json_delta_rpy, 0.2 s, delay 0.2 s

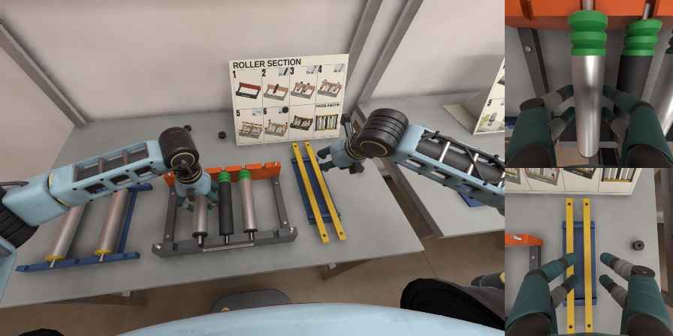R 453 -280 146, 40 -5 -91, 0 -100 5, 30, tips 19 -23 131, 19 23 131, -19 23 131, -19 -23 131. L 401 107 84, -2 0 -100, 0 -100 0, 33, tips 19 23 130, 19 -26 131, -19 -25 131, -19 24 131. Base. Camera 126 -9 611, 58 -6 -81, -11 -99 0

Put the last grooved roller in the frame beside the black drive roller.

{"left": {"position": {"x": -0.5, "y": -0.4, "z": -1.0}, "grip": 0.16}}
